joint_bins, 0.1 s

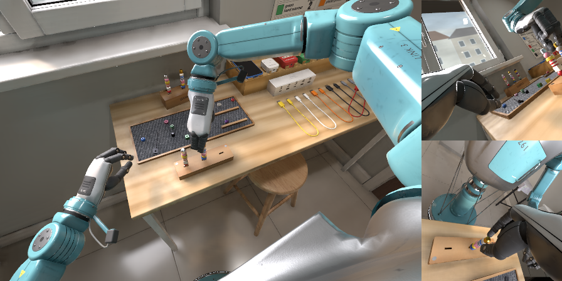R joints 100 41 -104 91 127 -76 -98, 445 -169 99, 1 2 -100, -75 67 0, 9, tips 15 29 125, 16 64 125, 6 43 74. L joints 22 29 -43 101 -39 1 79, 519 22 55, 50 -64 -59, -54 30 -79, 2, tips 15 -38 124, 21 -55 125, 4 -56 125. Torso joints 229. Base. Camera 166 -36 524, 52 -29 -80, -49 -87 0

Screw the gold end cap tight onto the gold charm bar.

128 128 128 128 128 128 128 6 128 130 128 128 126 128 128 128 128 128 128 128 128 128 128 128 6 128 128 128 128 128 128 128 128 128 128 128 128 128
